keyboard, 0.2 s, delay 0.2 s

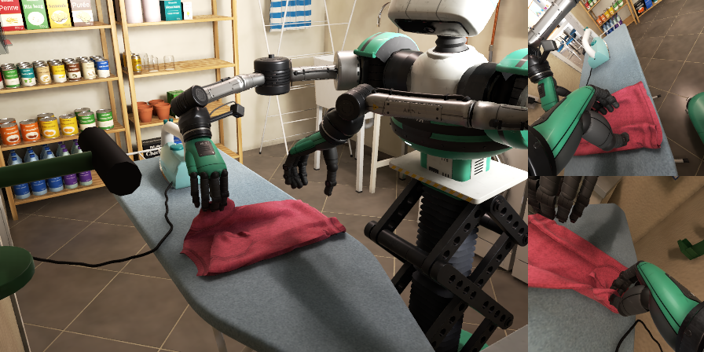R -108 434 901, 0 100 0, 39 0 -92, 0, tips 17 42 122, 21 58 125, 4 56 125, -13 52 122, -28 54 110. L 98 400 910, 1 100 1, 71 0 -71, 51, tips 15 -14 124, 21 -80 125, 4 -80 125, -12 -81 121, -28 -83 109. Base. Camera 1388, -1 38 92, 100 2 0

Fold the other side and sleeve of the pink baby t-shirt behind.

L> a9 f5 w21 k1 e2 l1
